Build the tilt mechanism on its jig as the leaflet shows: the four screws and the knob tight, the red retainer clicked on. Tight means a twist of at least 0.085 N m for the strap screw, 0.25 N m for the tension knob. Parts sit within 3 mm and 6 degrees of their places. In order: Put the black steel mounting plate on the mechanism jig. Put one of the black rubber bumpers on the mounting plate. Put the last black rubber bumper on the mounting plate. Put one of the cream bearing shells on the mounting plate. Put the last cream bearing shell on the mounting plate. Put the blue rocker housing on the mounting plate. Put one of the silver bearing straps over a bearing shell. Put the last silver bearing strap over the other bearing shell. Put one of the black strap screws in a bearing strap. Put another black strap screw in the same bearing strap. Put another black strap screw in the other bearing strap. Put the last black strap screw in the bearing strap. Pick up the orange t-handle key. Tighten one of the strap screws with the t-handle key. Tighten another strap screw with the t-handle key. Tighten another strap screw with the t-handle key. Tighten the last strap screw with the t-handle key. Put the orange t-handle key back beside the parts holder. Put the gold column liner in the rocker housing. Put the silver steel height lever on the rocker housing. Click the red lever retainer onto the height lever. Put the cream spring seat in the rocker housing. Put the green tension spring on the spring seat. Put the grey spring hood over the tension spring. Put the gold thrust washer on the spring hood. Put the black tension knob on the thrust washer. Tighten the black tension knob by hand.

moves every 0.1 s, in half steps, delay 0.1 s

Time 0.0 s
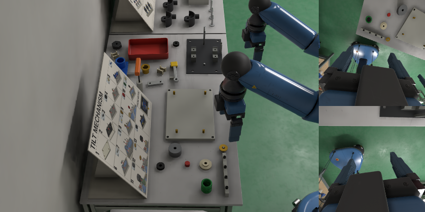C548 R577793577500600500485500599094e642758537 L540756459500600500485500599094e613721436

hold
B501497501
B504490504
B507481508
B511471512
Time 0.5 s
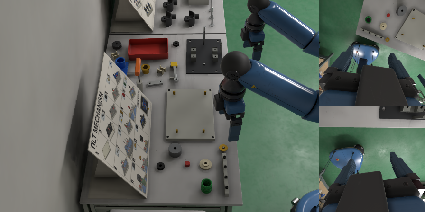C548 R574793578500600500484500599094e639758541 L539755460500600500484500599094e611721439

B515462516
B518454519
L496502506 B519449521
B521444523
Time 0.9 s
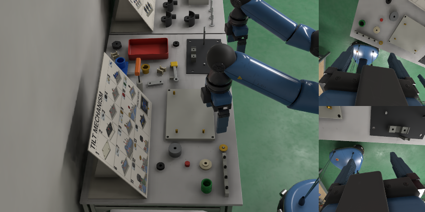C548 R557793590500600500478500598094e625758555 L528756470500600500478500598094e602721453

B523441525
B525439526
B524440526
R498500500 B524440525
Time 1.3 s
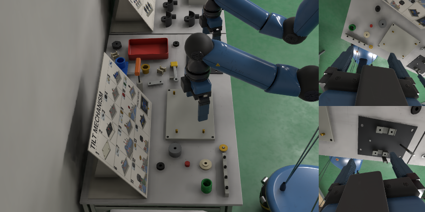C548 R536793602500600500471500596094e609758569 L516755480500600500471500596094e593721465

B522443524
B520448522
B518454519
B515461516
